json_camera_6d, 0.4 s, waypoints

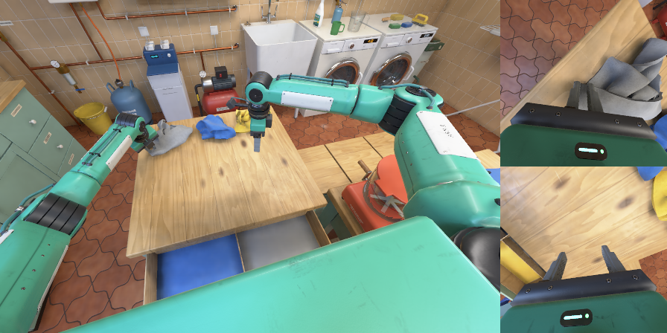R 27 -95 709, 0 62 78, 7 -78 62, 70. L -452 -82 873, -14 33 94, 62 -71 34, 15. Base. Camera 1475, 0 -62 -78
{"right": {"position": [0.027, -0.095, 0.709], "rotation": [-0.998, -0.053, 0.040, 0.066, -0.783, 0.619], "gripper": 0.070}, "left": {"position": [-0.452, -0.082, 0.873], "rotation": [-0.774, -0.625, 0.104, 0.618, -0.710, 0.338], "gripper": 0.015}, "base": [0.000, 0.000, 0.000]}

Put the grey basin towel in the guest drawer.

{"right": {"position": [0.027, -0.095, 0.709], "rotation": [-0.998, -0.053, 0.040, 0.066, -0.784, 0.618], "gripper": 0.070}, "left": {"position": [-0.451, -0.081, 0.876], "rotation": [-0.773, -0.626, 0.103, 0.619, -0.708, 0.340], "gripper": 0.010}, "base": [0.000, 0.000, 0.000]}
